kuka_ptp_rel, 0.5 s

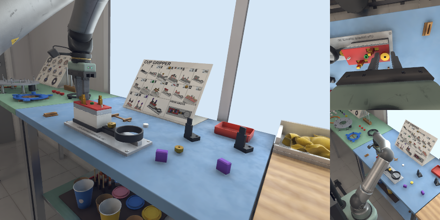R joints 3 45 64 94 -43 70 -108, 461 337 108, 0 0 -100, 2 100 0, 33. Torso joints 475. Base. Camera 114 -286 246, 79 56 -25, 59 -80 8

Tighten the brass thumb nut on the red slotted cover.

PTP_REL {A1 -1.19, A2 -1.69, A3 -2.69, A4 0.06, A5 2.34, A6 -1.34, A7 10.38}
GRIP(0.0)
